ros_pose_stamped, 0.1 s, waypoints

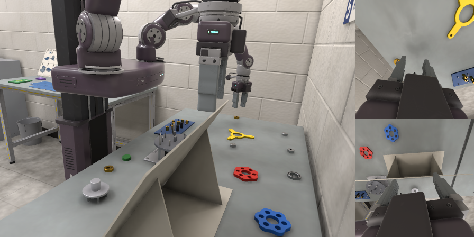R 423 -395 314, 1 -1 -100, 0 -100 1, 94. L 449 446 101, -1 -1 -100, -67 -74 1, 46. Base. Camera 482 -817 409, -26 91 -31, 96 29 4
right_pose: {position: {x: 0.4229, y: -0.3946, z: 0.3145}, orientation: {x: 1.000, y: 0.000, z: 0.003, w: 0.003}}
right_gripper: {position: 0.0940}
left_pose: {position: {x: 0.4492, y: 0.4459, z: 0.1013}, orientation: {x: 0.932, y: -0.362, z: -0.003, w: 0.007}}
left_gripper: {position: 0.0463}
base: {forward: 0.0000, left: 0.0000, turn_left: 0.000}

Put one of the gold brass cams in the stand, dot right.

right_pose: {position: {x: 0.4227, y: -0.3951, z: 0.3144}, orientation: {x: 1.000, y: 0.000, z: -0.001, w: 0.000}}
left_pose: {position: {x: 0.4450, y: 0.4993, z: 0.0799}, orientation: {x: 0.903, y: -0.430, z: -0.002, w: 0.003}}
